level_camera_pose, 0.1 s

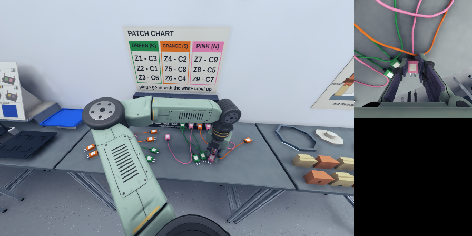R 167 475 322, 0 100 0, 83 0 -56, 24. Base. Camera 1360, 0 62 78, 100 0 0
R542619331500600500583500444024 B500500500

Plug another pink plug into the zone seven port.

R541609332500600500569500427000
